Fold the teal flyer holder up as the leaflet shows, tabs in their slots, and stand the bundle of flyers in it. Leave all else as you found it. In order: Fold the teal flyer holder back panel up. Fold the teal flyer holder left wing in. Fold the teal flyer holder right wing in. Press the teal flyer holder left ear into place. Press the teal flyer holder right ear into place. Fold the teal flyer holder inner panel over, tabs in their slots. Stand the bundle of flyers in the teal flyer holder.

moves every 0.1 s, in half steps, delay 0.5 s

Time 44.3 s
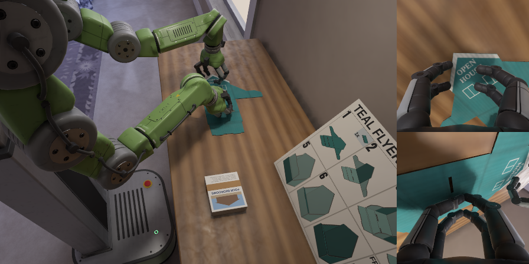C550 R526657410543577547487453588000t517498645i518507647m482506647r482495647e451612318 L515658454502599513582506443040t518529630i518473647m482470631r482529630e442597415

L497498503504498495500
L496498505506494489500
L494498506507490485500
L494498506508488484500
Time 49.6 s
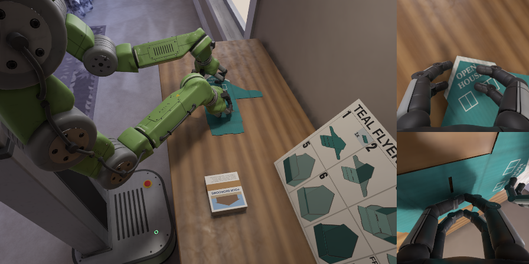C550 R526657410543577547487454588000t517498645i518507647m482506647r482495647e451612318 L514658454521588543592497461040t518529630i518473647m482465632r482529630e427604407

L501496503485496508500
L501496503485498508500
L501498503485498508500
L502498501485498508500m500502500
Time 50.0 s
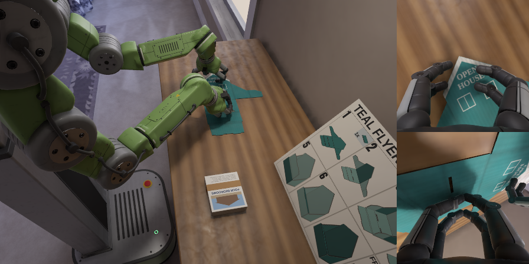C550 R526657410543577547487454588000t517498645i518507647m482506647r482495647e451612318 L514658455514591540595499468040t518529630i518473647m482464633r482529630e431602409

L500496500485498508500
L499496502485500508500m500501500
L500498500485502508500
L501500498487506506500
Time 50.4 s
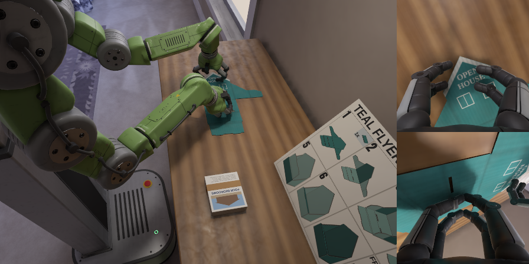C550 R526657410543577547487454588000t517498645i518507647m482506647r482495647e451612318 L515658456508595529595501470040t518529630i518473647m482464633r482529630e437600412

L501500498489510507500
L501500496492512506500
L501500496494514504500
L499500496497516503500
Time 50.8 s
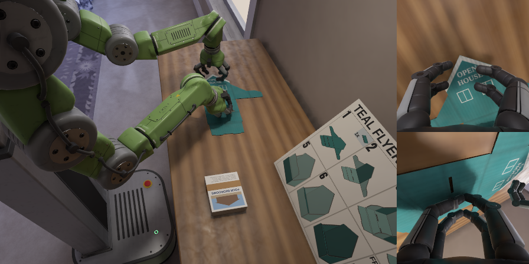C550 R526657410543577547487453588000t517498644i518508647m482506647r482495647e451612318 L515657455502598518595503469040t518529630i518473647m482466633r482529630e442598415

L500500494499516504500
L500500494501514503500
L499500496501510503500
L499500497499508502500
